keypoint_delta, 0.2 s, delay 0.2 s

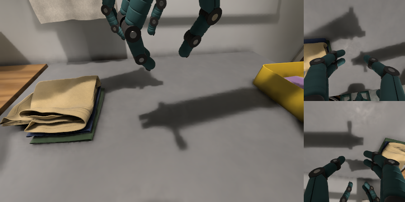R 22 71 188, -3 97 23, -94 5 -33, 44, tips 0 -31 145, 12 30 147, -12 30 147. L -32 70 317, 7 99 12, 100 -7 -1, 44, tips 0 31 146, 12 -30 147, -12 -30 147. Base. Head -8 42. Camera 1041, 0 67 74, 100 0 0

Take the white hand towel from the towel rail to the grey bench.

R501500500504500501495500498t500501500i500499500m500500500 L501500500504500500495500500t500499500i500500500m500500500 B503511500 E500500
